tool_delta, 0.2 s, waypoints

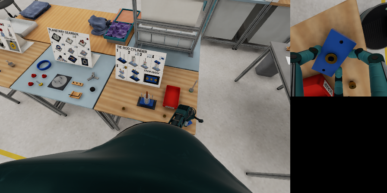R 285 881 306, 0 100 0, -91 0 -41, 58, tips 0 -51 153, 27 15 150, -26 15 150. Base. Camera 1720, 0 87 50, 100 0 0

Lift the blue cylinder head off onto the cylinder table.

R500500506500500500485t500537490i477486488m523486488 B500500500
